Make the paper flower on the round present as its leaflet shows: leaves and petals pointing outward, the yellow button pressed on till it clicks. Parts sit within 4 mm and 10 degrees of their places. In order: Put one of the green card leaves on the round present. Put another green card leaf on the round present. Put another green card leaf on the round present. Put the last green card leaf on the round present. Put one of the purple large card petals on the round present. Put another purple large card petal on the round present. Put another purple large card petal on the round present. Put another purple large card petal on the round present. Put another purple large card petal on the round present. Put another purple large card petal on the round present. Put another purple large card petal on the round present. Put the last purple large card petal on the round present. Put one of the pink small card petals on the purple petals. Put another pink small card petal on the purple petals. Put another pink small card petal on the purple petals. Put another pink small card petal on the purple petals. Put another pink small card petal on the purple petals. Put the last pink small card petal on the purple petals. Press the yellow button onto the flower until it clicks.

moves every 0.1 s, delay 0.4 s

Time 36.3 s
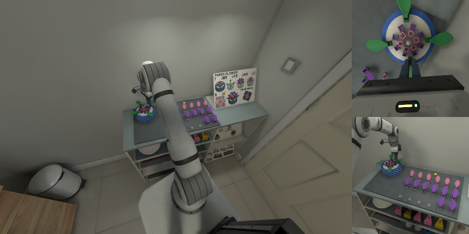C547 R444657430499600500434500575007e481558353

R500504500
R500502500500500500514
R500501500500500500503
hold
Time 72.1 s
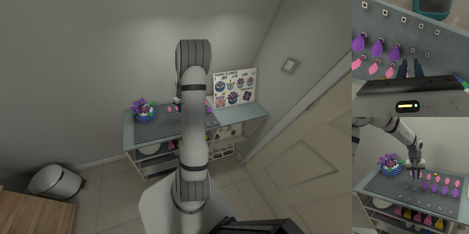C547 R511657408502600497417500444018e511537339

R502505500
R500501499500500500500
hold
hold
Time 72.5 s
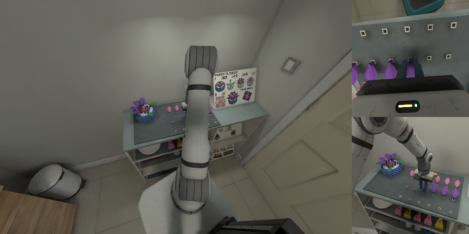C547 R523669407501600495404500473018e518542346

R500505501
R500510501
R500510501
R500505501500500500482
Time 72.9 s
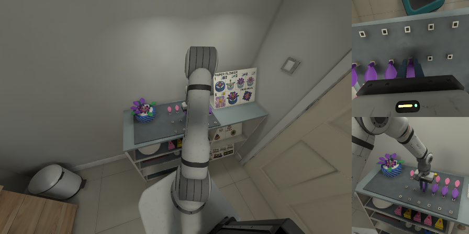C547 R523670407501600495403500474018e519543347

R500502500
hold
hold
hold
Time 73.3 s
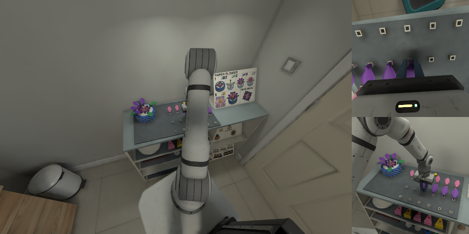C547 R523673408501600495404500474018e519545349

hold
R500499500
R500495500
R499488501
R497474501500497500500
R492462501501492500500
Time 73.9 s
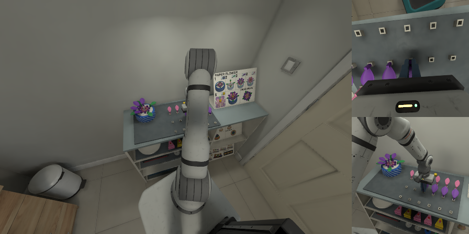C547 R523673408501600495404500474007e519545349

R483454501500482500500
R475453501500473500500
R467461503500465500500
R463472503500460501500
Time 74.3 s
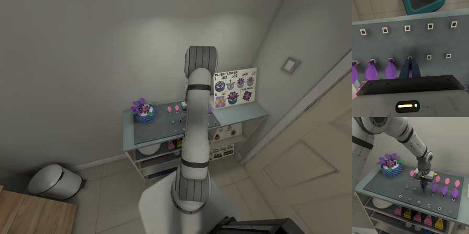C547 R523666408501600495404500471007e518542346

R461485503500458501500
R461494503500458501500
R460499503500458500500
R460501503500457501500
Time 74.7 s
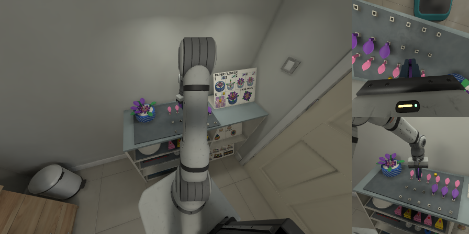C547 R511649409503600497424501434007e513535337

R461501502500457501500
R461500502500457501500
R461499503500458501500
R460500503500458501500
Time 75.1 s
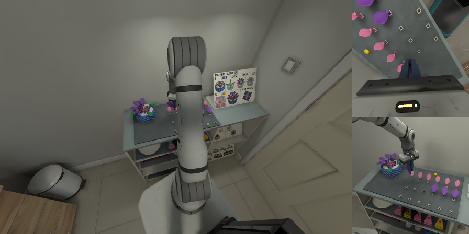C547 R495646410504600499476500403007e506534335

R461500503500457501500
R461500503500457501500
R461500503500458501500
R461500503500458500500
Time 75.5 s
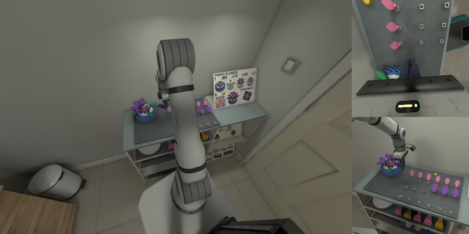C547 R478646411503600501537500407007e499535336

R460500503500457500500
R460500502499457501500
R462501502499459501500
R464502503500461501500
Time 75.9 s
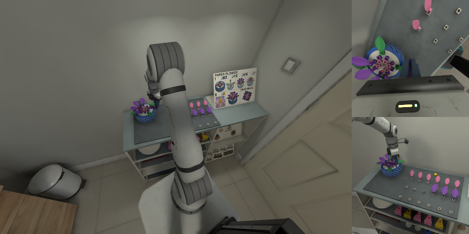C547 R462646412502600503584500445007e492538337

R471509502500468501500
R479515501500477500500
R489516501500487500500
R495512500500494500500
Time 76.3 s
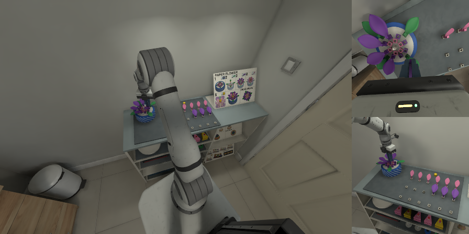C547 R445646413500600502600500503007e484542339

R499505500
hold
R500500500
hold
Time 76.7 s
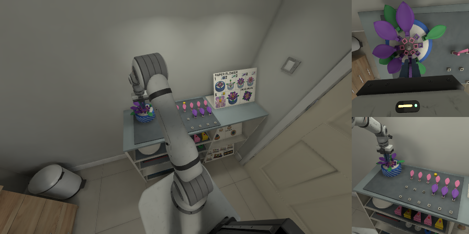C547 R438652413500600502595500532007e479547342

hold
R500502500501500501500
R500504501
R501505500
R500505500
R500506500
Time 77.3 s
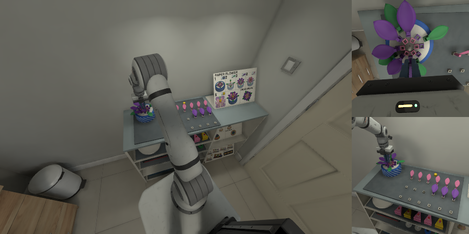C547 R437653413499600502595500533007e478548342

R500506500501500500500
R500506500
R500503500
R500502500500500500515
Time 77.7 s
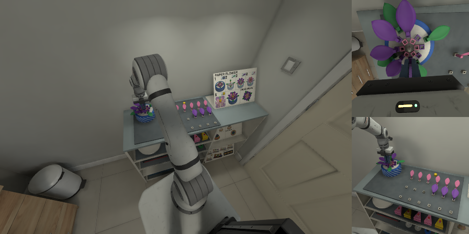C547 R437655413499600503595500533007e478548343

R500501500500500500503
hold
hold
hold
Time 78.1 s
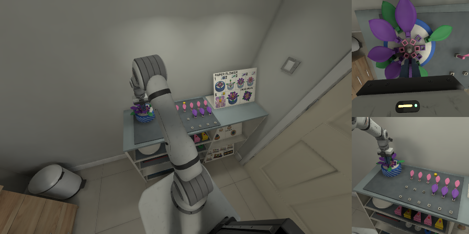C547 R437657413499600504595500533007e478549343

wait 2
R500494500
R501488500500501500500
R504485500500504500500
R510487499500508500500
R520493499500517500500
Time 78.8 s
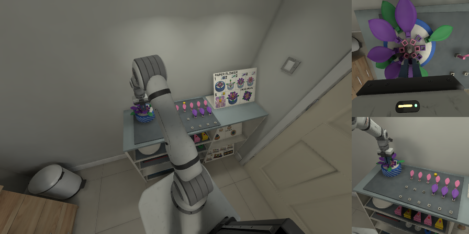C547 R437657413499600504595500533010e478549343

R530497499500527500508
R539499499500535500500
R544499499500540500500
R546500498500542500500
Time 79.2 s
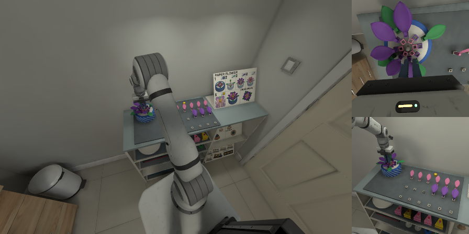C547 R439652413499600504596500527010e480546342

R547500498500543499500
R547500498500543499500
R546499499500542499500
R546499499500542499500
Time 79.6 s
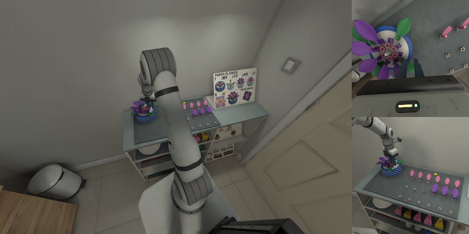C547 R454652413500600504598501481018e487542340

R547500498500542499500
R547500498500543500500
R547500498500543500500
R547500499500543499500
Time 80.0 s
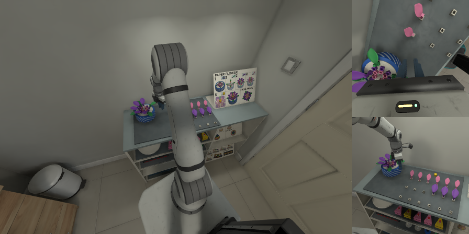C547 R474652413503600503569500427018e495539339

R546500499500542499500
R546499499500542499500
R547500498499542500500
R547503498499543500500
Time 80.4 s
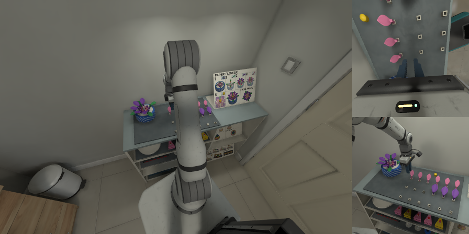C547 R493652412504600501514500401018e504537339

R546509498500543499500
R545519499500541499500
R543529499500538499500
R535534499500532499500
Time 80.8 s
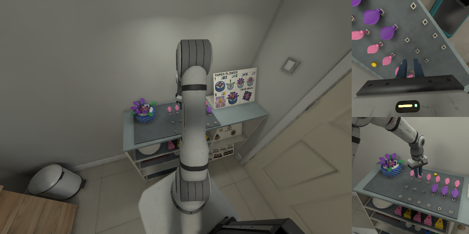C547 R513652412504600498454500411018e513537339

R525533499500523500500
R514523499500513500500
R507512500500506500500
R501504500
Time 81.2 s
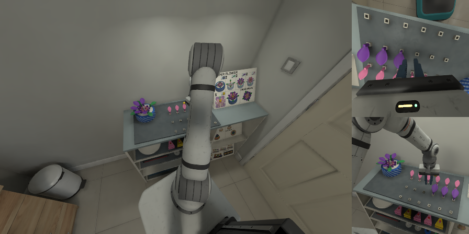C547 R532659412502600496412500452018e522540344

hold
hold
hold
R500505501
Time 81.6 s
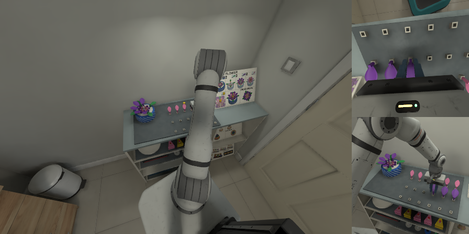C547 R539669411501600495403500474018e527546349

R500510503
R500510503
R500506501500500499482
hold
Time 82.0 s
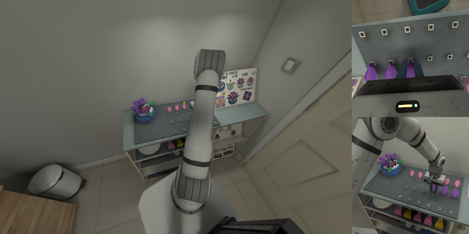C547 R539670411501600496403500474018e527546349

R499501499500500500500
hold
R500500500
hold
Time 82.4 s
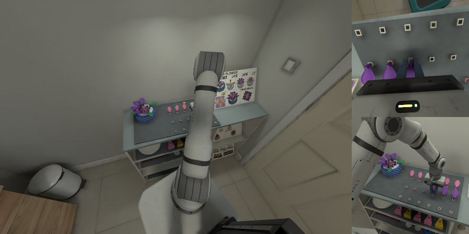C547 R539673412502600495403500474016e527548351

R500499500
R500495500
R500488500
R497474501500502500500
R492461501500505500500
R479453501500514500500
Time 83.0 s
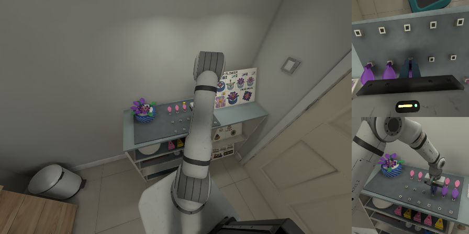C547 R539673412501600495403500474007e527548351

R465454502500524500500
R451466503500533500500
R442481504500539500500
R438492504500543500500
